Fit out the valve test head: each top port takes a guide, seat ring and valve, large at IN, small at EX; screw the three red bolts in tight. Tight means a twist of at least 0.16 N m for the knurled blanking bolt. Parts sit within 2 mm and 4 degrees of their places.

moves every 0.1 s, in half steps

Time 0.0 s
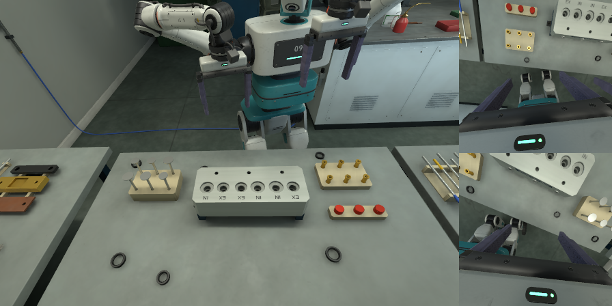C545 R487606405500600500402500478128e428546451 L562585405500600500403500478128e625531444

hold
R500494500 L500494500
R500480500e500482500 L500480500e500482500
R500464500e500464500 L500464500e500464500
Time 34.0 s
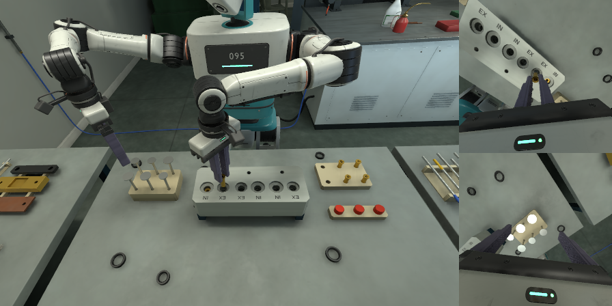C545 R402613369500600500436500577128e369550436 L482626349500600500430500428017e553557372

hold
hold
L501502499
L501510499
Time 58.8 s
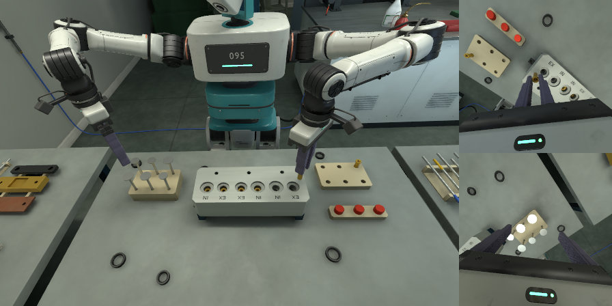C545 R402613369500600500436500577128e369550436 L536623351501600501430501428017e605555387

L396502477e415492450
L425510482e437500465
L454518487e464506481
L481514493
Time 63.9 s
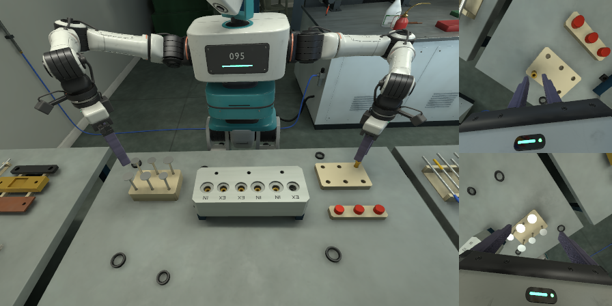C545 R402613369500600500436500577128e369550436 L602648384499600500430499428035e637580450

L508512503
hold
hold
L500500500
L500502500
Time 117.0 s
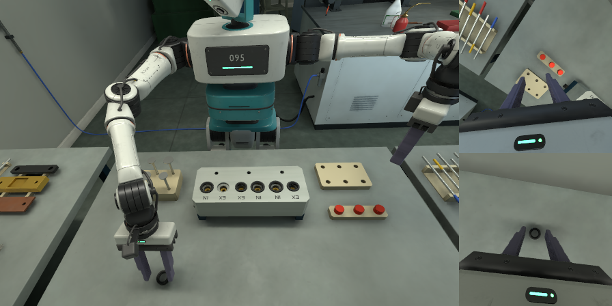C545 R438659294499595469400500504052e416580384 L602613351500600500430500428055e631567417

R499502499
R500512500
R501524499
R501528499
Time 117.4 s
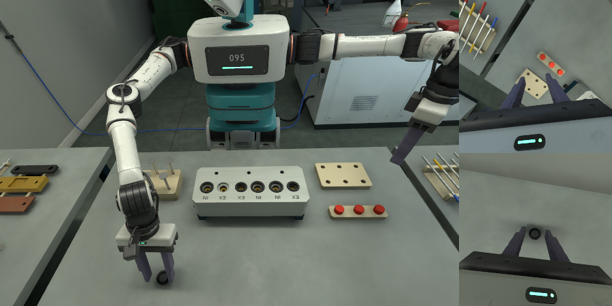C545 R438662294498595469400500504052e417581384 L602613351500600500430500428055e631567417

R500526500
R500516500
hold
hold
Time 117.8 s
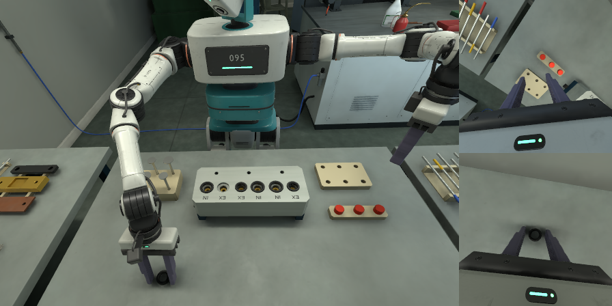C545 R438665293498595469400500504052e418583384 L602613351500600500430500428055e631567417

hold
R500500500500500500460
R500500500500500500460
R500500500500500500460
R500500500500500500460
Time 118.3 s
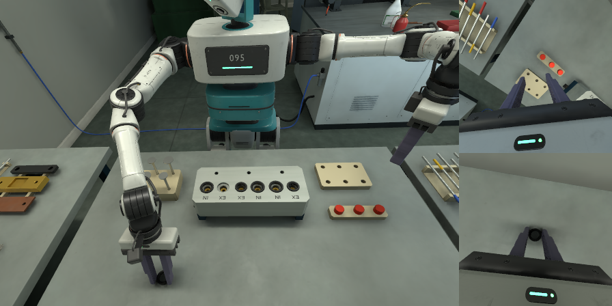C545 R438665293498595469400500504034e418583384 L602613351500600500430500428055e631567417

R500500500500500500490
R500500500500500500490
R503488503500498500490
R505468506500494500500
R517450522500488500500
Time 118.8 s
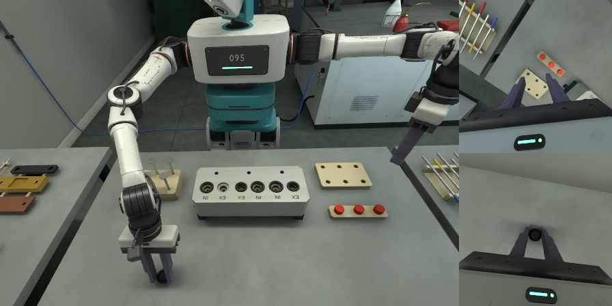C545 R439662294499595469400500502034e416581384 L602613351500600500430500428055e631567417

R538440546501480499500
R553436565501476499500
R558436571501476499500e456446523
R558438571501476499500
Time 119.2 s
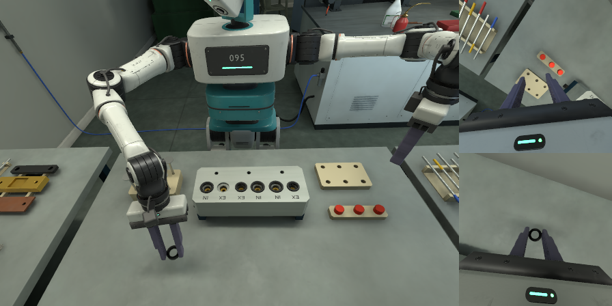C545 R449649306504595468401500486034e405570389 L602613351500600500430500428055e631567417

R558438571503476500500
R561438571503476500500
R561440571501476499500
R562454576501476499500
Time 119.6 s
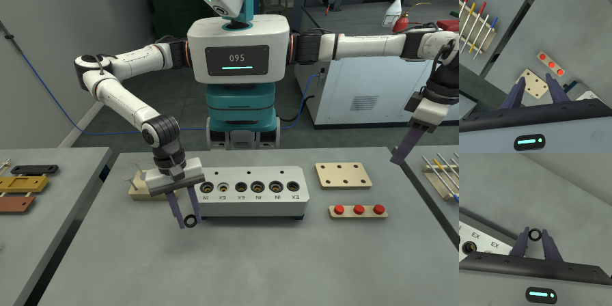C545 R462635322510595470405500468034e401561393 L602613351500600500430500428055e631567417

R568470582503476500500
R572484583501476501500
R572492583501476499500e510480499
R560500573501478499500
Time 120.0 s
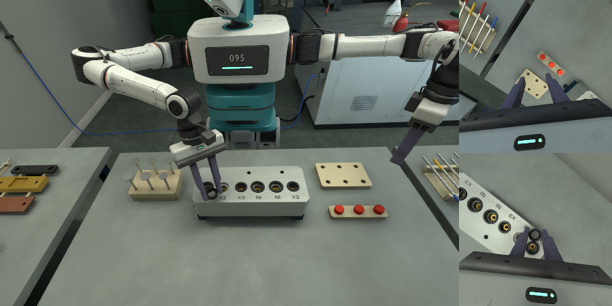C545 R477631340515595472412499452034e401557394 L602613351500600500430500428055e631567417

R540514550501482499500
R523518525501490499500
R509510510
R503502503
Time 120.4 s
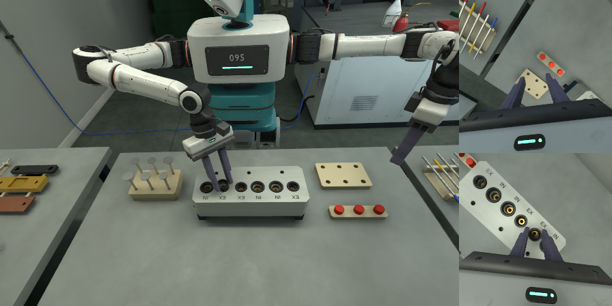C545 R483633347517595474417500445034e402557393 L602613351500600500430500428055e631567417

hold
hold
R500506500
R500512497
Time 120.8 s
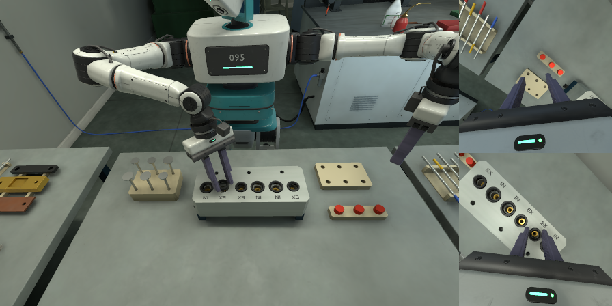C545 R483634347517595474417500445034e402557393 L602613351500600500430500428055e631567417

R500514497
R500512500
hold
hold
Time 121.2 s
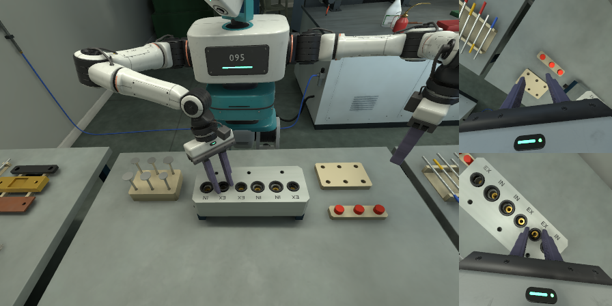C545 R483636347517595474417500445034e403559392 L602613351500600500430500428055e631567417

hold
R500500500500500500510
R500500500500500500509
hold
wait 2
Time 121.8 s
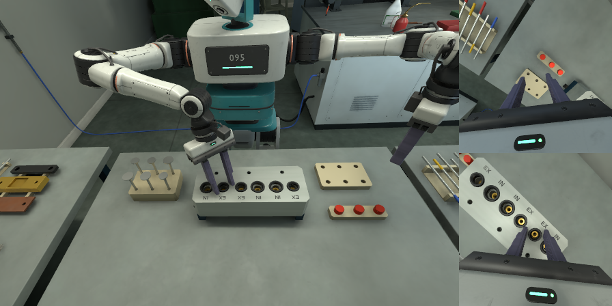C545 R483636347517595474417500445043e403559392 L602613351500600500430500428055e631567417

hold
R500498500
R496484501500506500500
R487470504503514500500
R470476511504524499500
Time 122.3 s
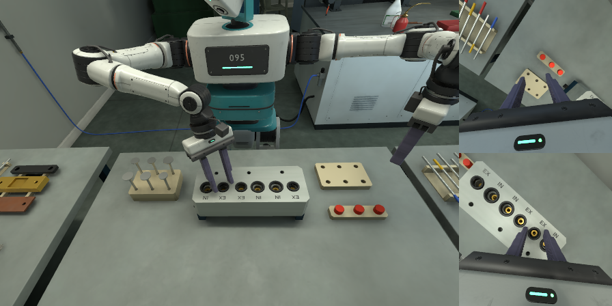C545 R482633347516595474414501449043e402557393 L602613351500600500430500428055e631567417

R455490519507532499500
R446498521509534498500
R445498522509534498500
R446498524507536499500
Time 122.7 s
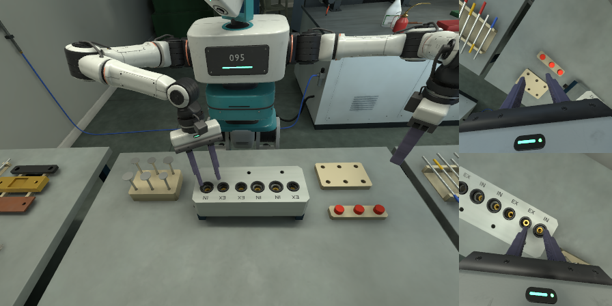C545 R471631352512596476404505472043e395556398 L602613351500600500430500428055e631567417

R448498522507536499500e473488527
R448498522509534498500
R448498522510534499500
R448500522508534500500
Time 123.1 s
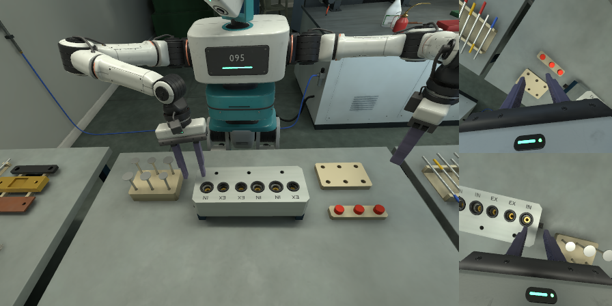C545 R459631357507598479400507499043e388555404 L602613351500600500430500428055e631567417

R449500524507534499500
R446498524507534499500
R448496522509534498500
R448498522509534498500
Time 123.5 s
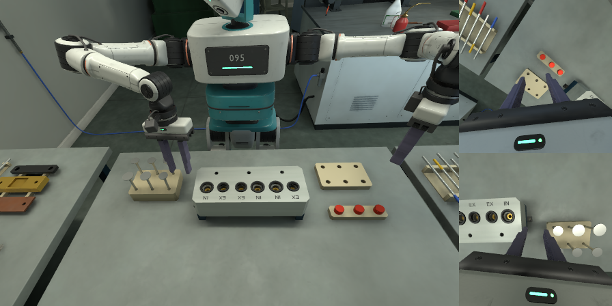C545 R447631362503599483404507525043e381556411 L602613351500600500430500428055e631567417

R448498522507534499500
R448498522508534500500
R449498524508534500500e478500533
R449498524507536499500e478502536
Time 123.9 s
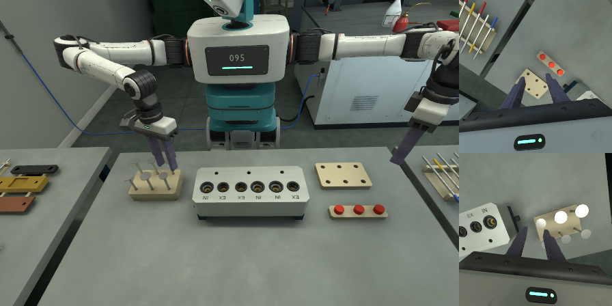C545 R437630366501599488412506547043e375557419 L602613351500600500430500428055e631567417

R448498522507536499500e478508536
R448498522509534498500e479508537
R449498524509534498500
R449498524507534499500
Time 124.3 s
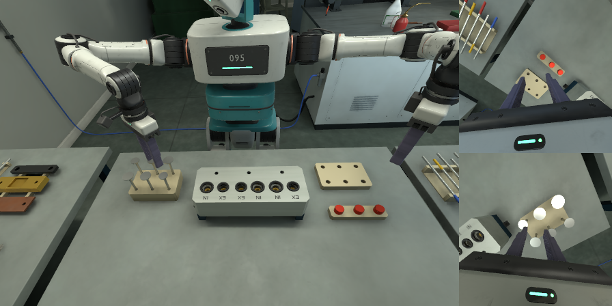C545 R426630371500600493428505569043e370559428 L602613351500600500430500428055e631567417

R451500523508534500500
R462510518507530499500
R474518513507526499500
R485514508503516500500
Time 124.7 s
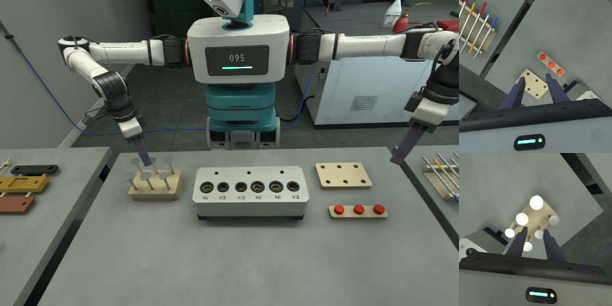C545 R416632376500600500449501586043e367562434 L602613351500600500430500428055e631567417

hold
hold
hold
B500500501
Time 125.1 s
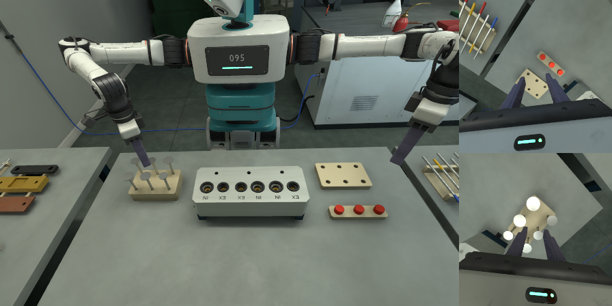C545 R415632376500600499451501587043e367562434 L602613351500600500430500428055e631567417

B500500511
B500500529
R501500499 B500500545
R503500497 L504502502 B500500551
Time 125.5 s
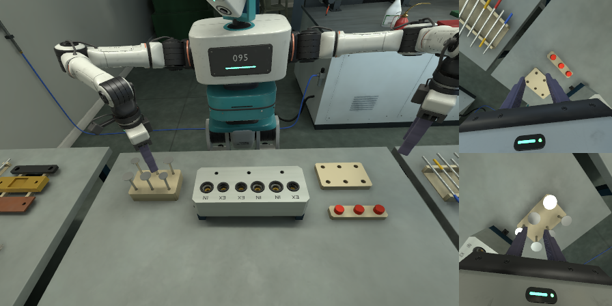C545 R425632368500600499442501582043e370562424 L613613362500600500438500422055e634567427

R501500499 B500500546
B500500532
B500500513
R496500501 L496498498
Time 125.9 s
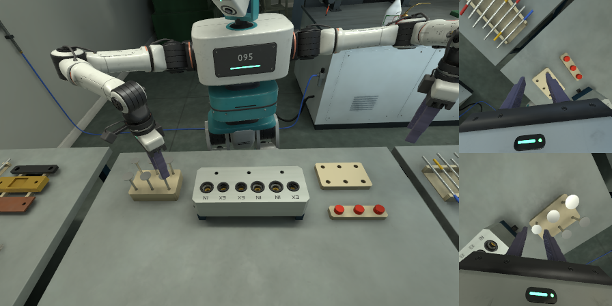C545 R433632362500600500436500577043e375562410 L621614371500600500444500417055e637568441

hold
R500500500
hold
hold
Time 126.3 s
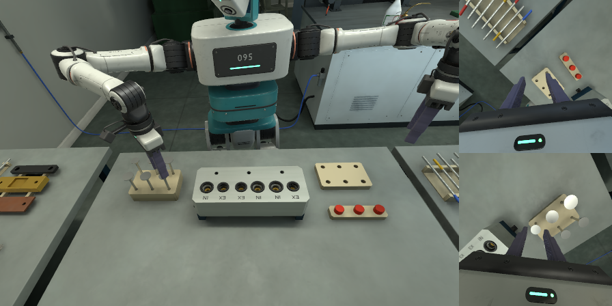C545 R432632363500600499436501577043e374562411 L620613370500600500444500417055e637567440

hold
R500512500
R500524500
R500528500
